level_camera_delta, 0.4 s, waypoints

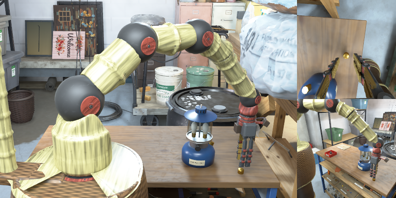R 402 739 1269, -1 100 0, 11 0 -99, 48. Camera 810, 0 35 94, 100 -1 0

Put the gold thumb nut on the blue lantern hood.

R504548501500500499500
